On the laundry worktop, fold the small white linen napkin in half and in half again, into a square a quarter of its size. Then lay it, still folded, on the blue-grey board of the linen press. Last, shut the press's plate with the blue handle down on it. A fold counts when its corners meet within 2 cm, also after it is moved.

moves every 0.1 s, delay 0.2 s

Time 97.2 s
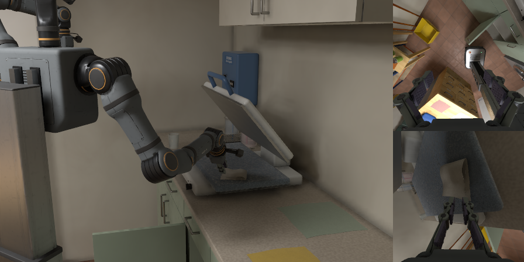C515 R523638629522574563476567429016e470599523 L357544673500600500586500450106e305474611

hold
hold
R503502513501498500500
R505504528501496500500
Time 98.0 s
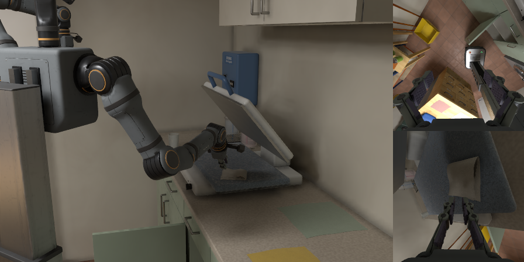C515 R526638641518574565480568429016e470600537 L357544673500600500586500450106e305473611

R509505551502493499500
R506503540501494499500
R503501523501496499500
R501500510
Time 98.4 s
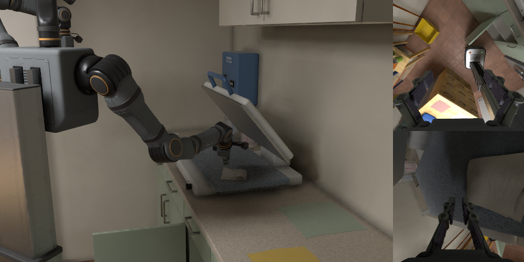C515 R530641662511572568488569429016e472594557 L357544673500600500586500450106e305474611

R500499501
hold
hold
R497504497
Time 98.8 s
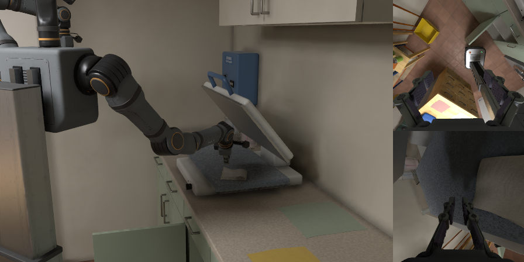C515 R530641663511572568489569429016e473592561 L356544673500600500586500450106e305474611

R495509496
R494513495
R496512495
R497510495
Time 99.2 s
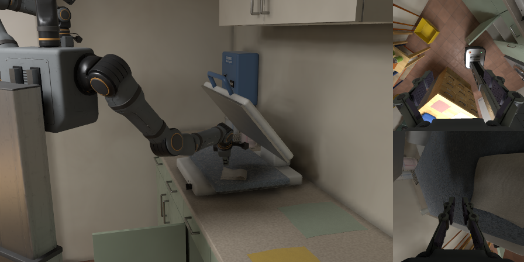C515 R528645662511572568489569429016e472593560 L357544673500600500586500450106e305474611

R497507495
R496504494
R495501493
hold
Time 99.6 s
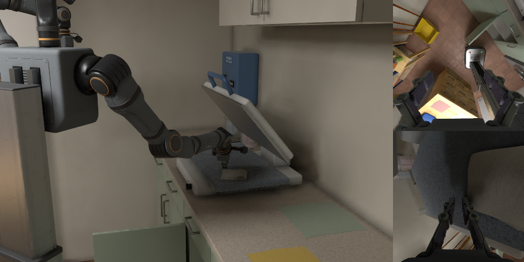C515 R528647661511572568489569429016e471594559 L357544673500600500586500450106e305474611

hold
R499499498
hold
hold
R499490497500500500505
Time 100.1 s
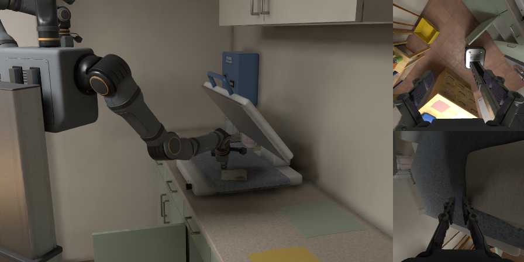C515 R527647660511572568489569429016e470595557 L357544673500600500586500450106e305474611

R498482495499500500500
R497480491494501498500
R495486487488501496500
R493491483483502494500
R492493480481502493500
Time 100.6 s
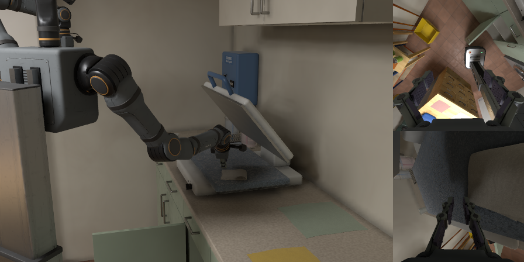C515 R526643658512574566489567426021e469596556 L357544673500600500586500450106e305474611

R492496477479503492500
R492498476479503492500
R492501477479503493500
R493503478479503493500
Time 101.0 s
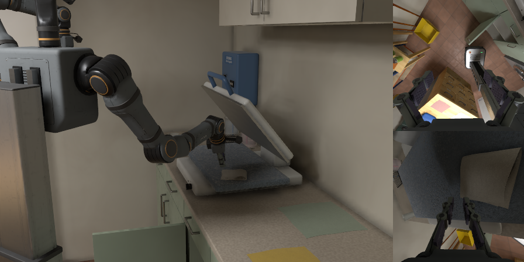C515 R523641651521586547492549413021e465597557 L356544673500600500586500450106e305474611

R493505478479503493500
R493506478478503492500
R492507478479503493500
R493507478480502493500
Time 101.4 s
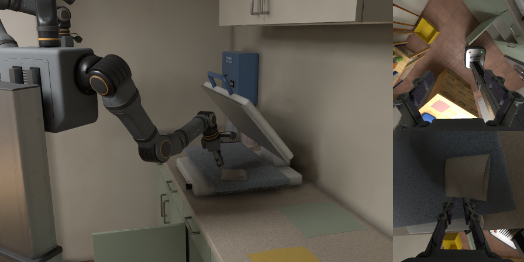C515 R521642643531593520491524403021e460598562 L356544673500600500586500450106e305474611

R494506481483502494500
R495504485486502495500
R496502491491501497500
hold
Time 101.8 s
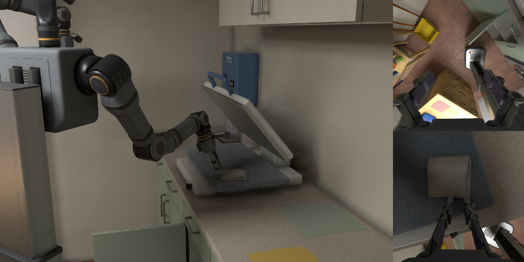C515 R519645637537593501490505401021e456597566 L356544673500600500586500450106e305474611

hold
hold
R506501499501500500500
R512504499502500500500
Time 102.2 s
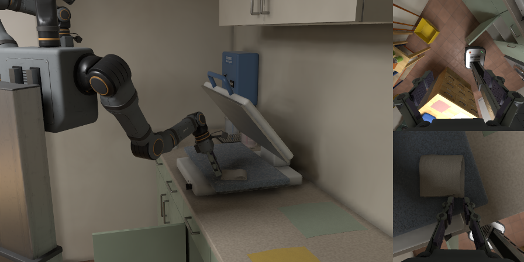C515 R518645636539592496490500401021e455597567 L356544673500600500586500450106e305474611

R516506499503500500500
R514506499503500500500
R509506499
R504506499
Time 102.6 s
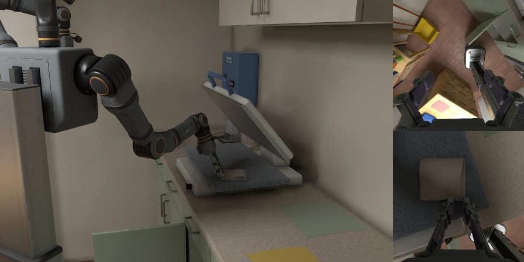C515 R522647636539592498490502401021e458596567 L356544673500600500586500450106e305474611

hold
R499503498
hold
hold
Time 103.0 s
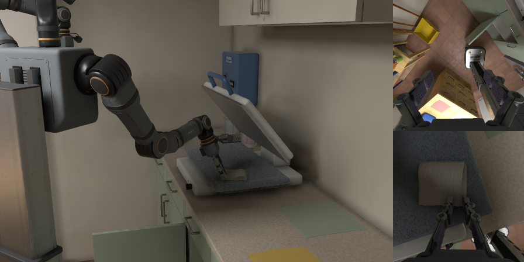C515 R523648636539592499490503401021e459596567 L356544673500600500586500450106e305474611

R500503498500500500490
R500502498500500500490
R500502498500500500490
hold
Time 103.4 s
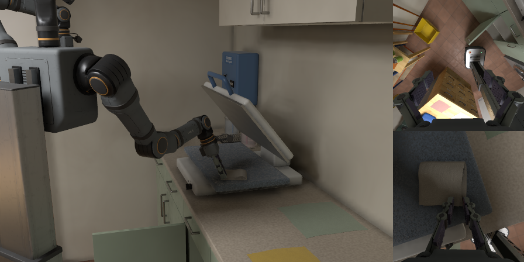C515 R523648636540592499490503401015e459596567 L356544673500600500586500450106e305474611

hold
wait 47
R496495499
R492490499
R484486500
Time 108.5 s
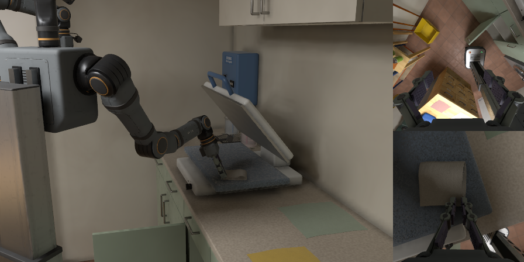C515 R523648636540592499490503401011e459596567 L356544673500600500586500450106e305474611

R479486500
R482490500
hold
hold
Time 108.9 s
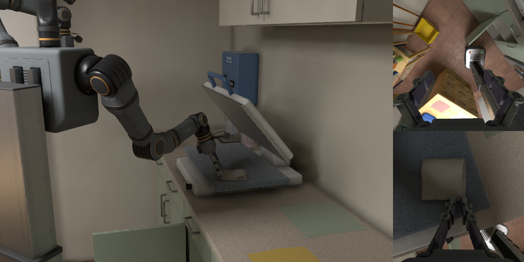C515 R518644636540592499490503401011e454598566 L357544673500600500586500450106e305474611

hold
R501499499
R500497499501501501540
R497487499504502502540
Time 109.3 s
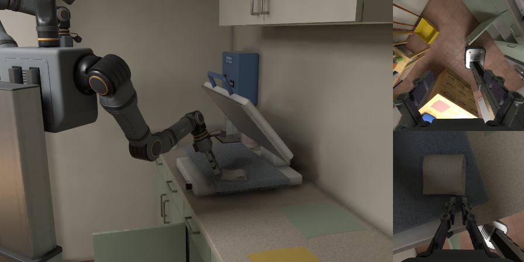C515 R517644636540592499490503401011e454598566 L356544673500600500586500450106e305474611

R495475499508503503540
R493461500513505505540
R492452500517506507535
R492446500519507508500
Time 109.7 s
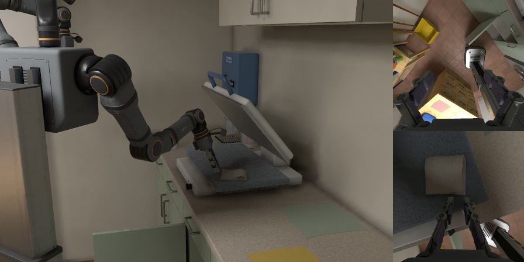C515 R516638637538593503487509401034e454599564 L356544673500600500586500450106e305474611

R492444500519507508500
R492444501519507508500
R491443501519507508500
R491443502520507508500
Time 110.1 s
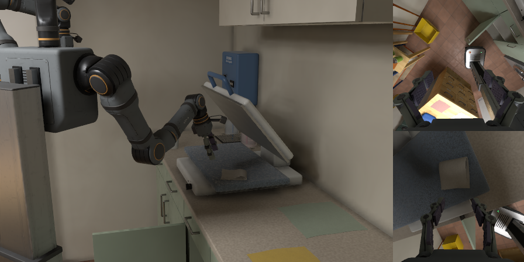C515 R513618637530592524476531408062e459599560 L356544673500600499586500450106e305474611

R492442502520507508500
R493443503520507508500
R495443504520508508500
R497443506520508509500
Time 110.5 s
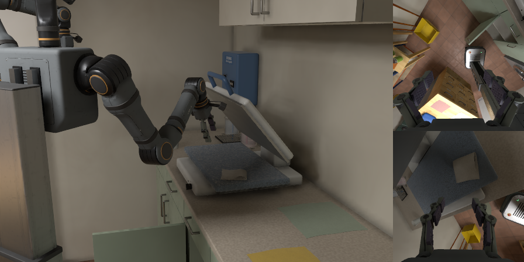C515 R510600638525588541467547418062e467598556 L356544673500600499586500450106e305474611

R499444507520507509500
R500445508519507508500
R501445509520507508500
R502446510520507508500
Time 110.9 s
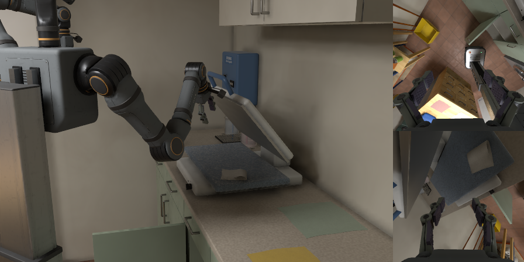C515 R509579641522577560453562437062e476593553 L357544673500600500586500450106e305474611

R503449510520507508500
R505453511520507507500
R508458513520507507500
R514459520518506506500
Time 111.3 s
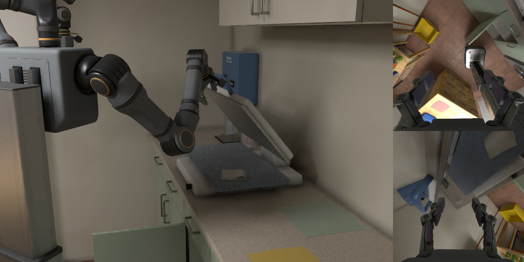C515 R510563644521565573443569455062e483587552 L357544673500600500586500450106e305474611

R521462526516506506500
R523469529513505505500
R521479525511504504500
R513489516
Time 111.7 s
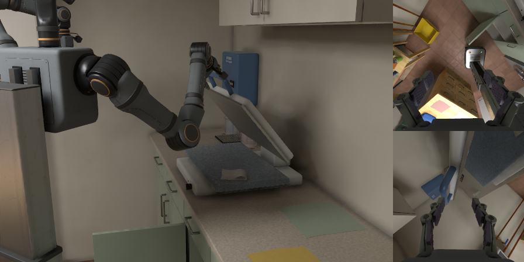C515 R515549652523550584435572475062e486583557 L357544673500600500586500450106e305474611

hold
R501498499
hold
hold
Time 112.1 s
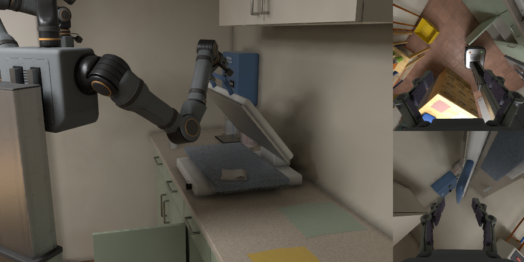C515 R520545658523544587432571482062e485581560 L357544673500600500586500450106e305474611

R502505508
R505511519
R507516529
R507517533
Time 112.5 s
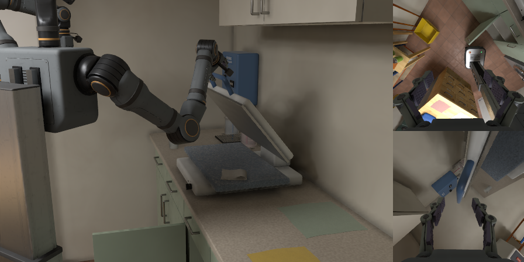C515 R521547660524544587433572482062e484582562 L356544673500600500586500450106e305474611

R507516530
R506513525
R505510519
R504509516
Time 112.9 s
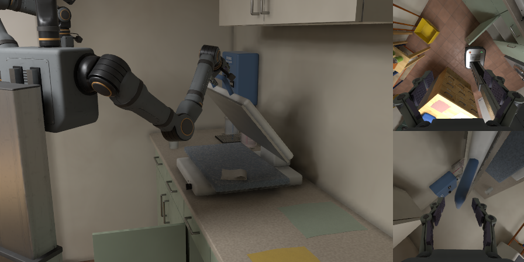C515 R523552670523544587433572481062e479581569 L357544673500600500586500450106e305474611

R503505510
hold
hold
hold
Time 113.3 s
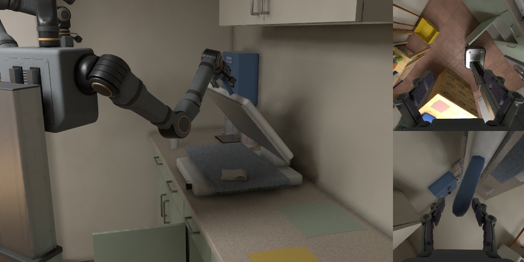C515 R525555676524544587433572482062e478580572 L356544673500600500586500450106e305474611

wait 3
R500499498
hold
hold
R499499498500500500460
R499499498500500500460
R499499498501500500460
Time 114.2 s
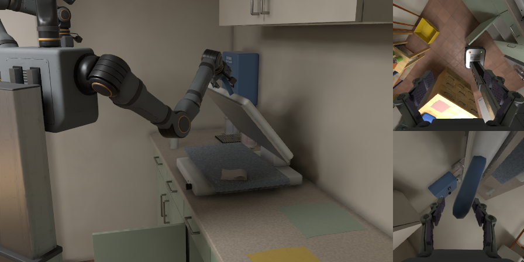C515 R525555676524544587433572482062e478580572 L357544673500600500586500450106e305474611

R500499498501500500460
R500499498500500500464
hold
hold
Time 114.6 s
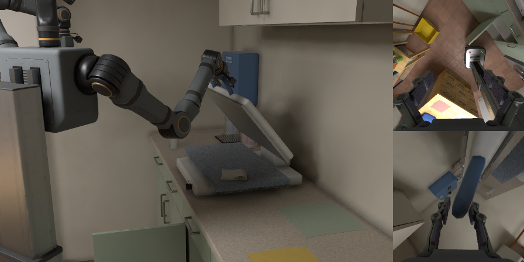C515 R525555676524544587433572482023e478581572 L356544673500600500586500450106e305474611

hold
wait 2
R491507496500500501500
R480518493500500502500
R467532490499500504500
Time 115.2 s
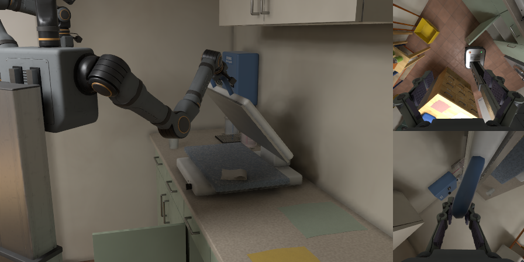C515 R525555676524544587433572482020e477581572 L357544673500600500586500450106e305474611

R460542488498500506504
R459547488497500507500
R460550488498499508500
R463552489498499507500
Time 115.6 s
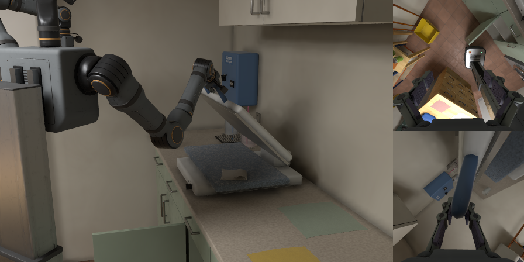C515 R513567673523546586430569482021e468591567 L356544673500600500586500450106e305474611

R466554490498499507500
R469556490497500507500
R471557491497500507500
R473558492497500507500
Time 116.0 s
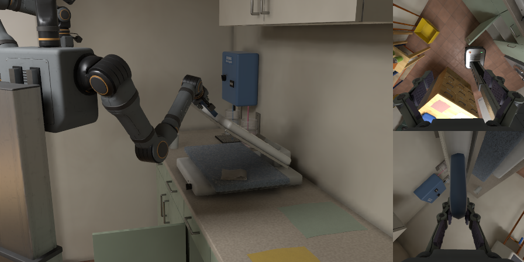C515 R501585669519548586425563481021e456600560 L356544673500600500586500450106e305474611

R475559492498499507500
R478559493498499507500
R480560494498500507500
R484555494498500506500
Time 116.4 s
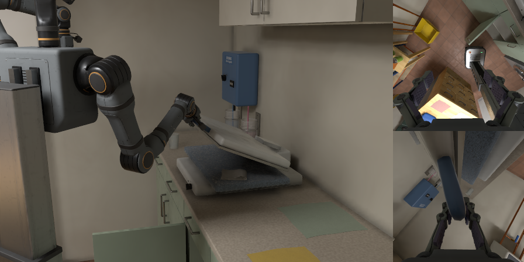C515 R493605667515551585421557479020e446605553 L356544673500600500586500450106e305473611

R487549495498500505500
R491538496498499504500
R494529497498499503500
R495522497499500503500
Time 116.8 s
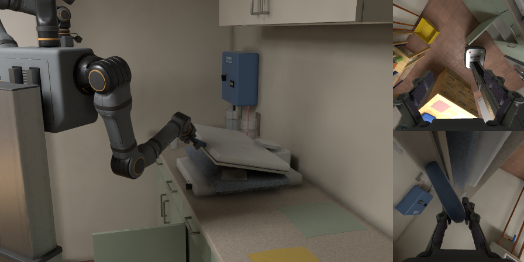C515 R488623666512553584417552479019e441607549 L357544673500600500586500450106e305473611

R496519497499500502500
R496519498499500502500
R497519498499500502500
R497520498499500503500
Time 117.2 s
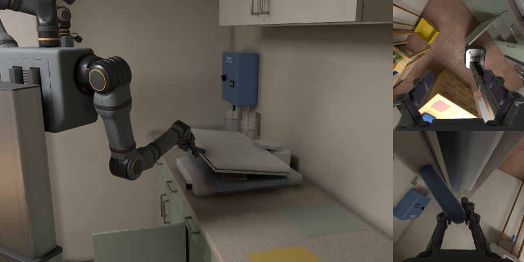C515 R487631666511554583416550478018e440607548 L357544673500600500586500450106e305474611

R497520498
R498520498499500502500
R498519498499500502500
R498519498
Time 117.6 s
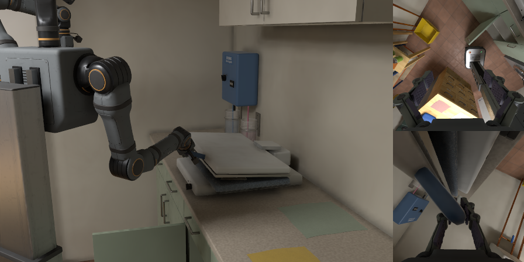C515 R486637666510555583415548478017e440607548 L356544673500600500586500450106e305474611

R498518498499499502500
R499513498
hold
hold
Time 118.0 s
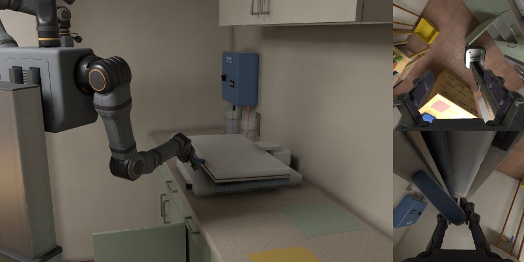C515 R486643666508556583414546477017e441607548 L357544673500600500586500450106e305473611

hold
hold
R499503498
R499505498
R499508498
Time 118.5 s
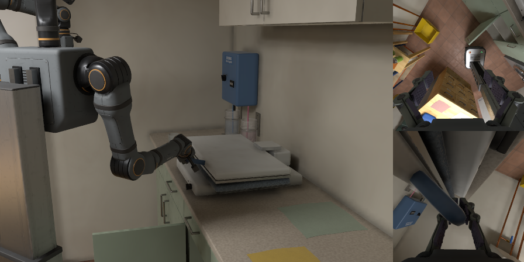C515 R486643666508556583414546477016e441607548 L356544673500600500586500450106e305474611

R499509498
hold
hold
hold
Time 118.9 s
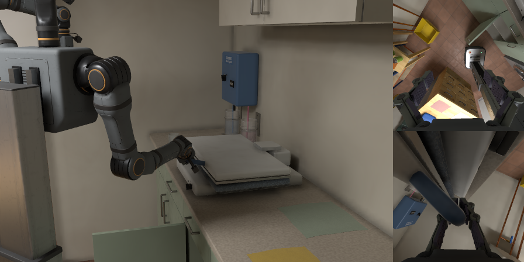C515 R486644666508555583414546478016e442607548 L356544673500600500586500450106e305473611

R499504498499500500536
R499502498
R499501498
hold
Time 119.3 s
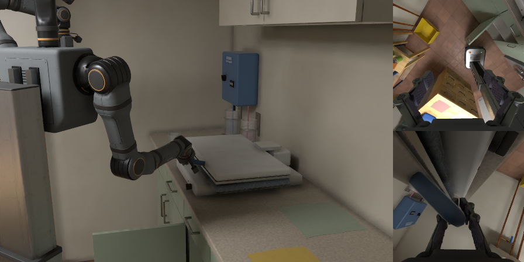C515 R486646665508556582414545477032e441607548 L356545673500600499586500450106e305473611

hold
hold
hold
hold
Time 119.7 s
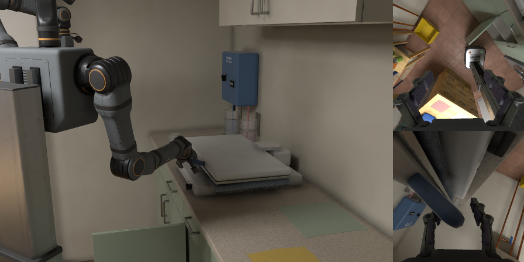C515 R486645665508556582414546477056e441607548 L356544673500600500586500450106e305474611

hold
hold
hold
R501499499
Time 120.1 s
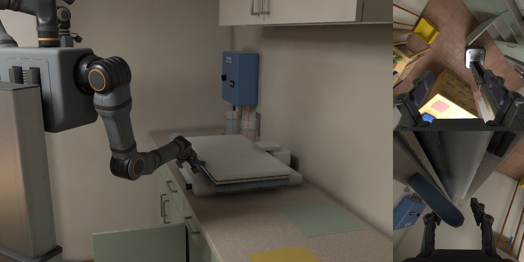C515 R486645666508556582414546477056e441607548 L356544673500600500586500450106e305474611

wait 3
R499492491
R499486481
R498479470
R498475464
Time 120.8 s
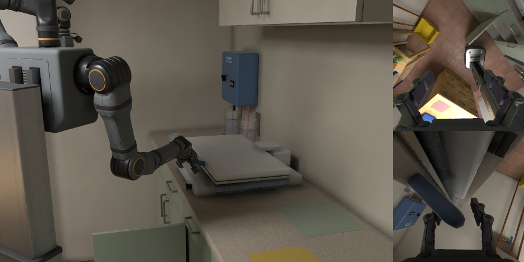C515 R486643663508556582414546477056e441608545 L356544673500600499586500450106e305473611

R499473461
R500473460
R500477465
R500482472
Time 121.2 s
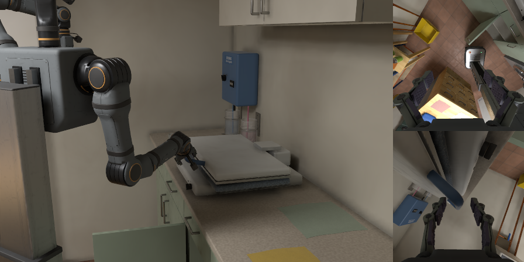C515 R485636652508556582414546477056e441609533 L356544673500600499586500450106e305474611

R500489484
R500495492
hold
hold
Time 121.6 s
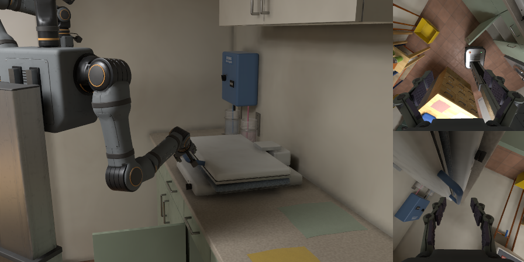C515 R485630644508556582414546477056e443608525 L356544673500600499586500450106e305473611

hold
hold
hold
hold
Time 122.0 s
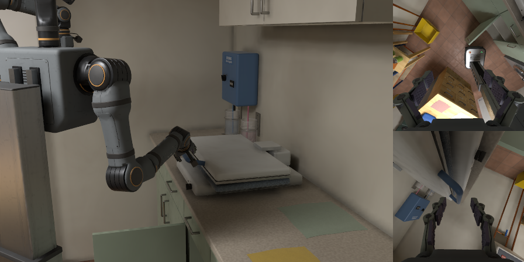C515 R485630644508556582414546477056e443608525 L356544673500600500586500450106e305473611

R500499499
hold
hold
hold
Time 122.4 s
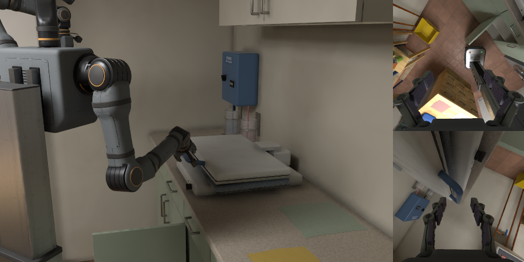C515 R485630644508556582414546477056e443608525 L356544673500600500586500450106e305473611

hold
hold
hold
hold
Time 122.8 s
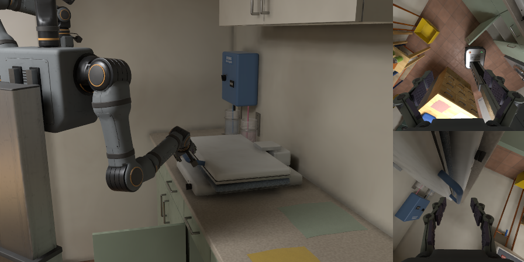C515 R485630644508556582414546477056e443608525 L356544673500600500586500450106e305473611

done
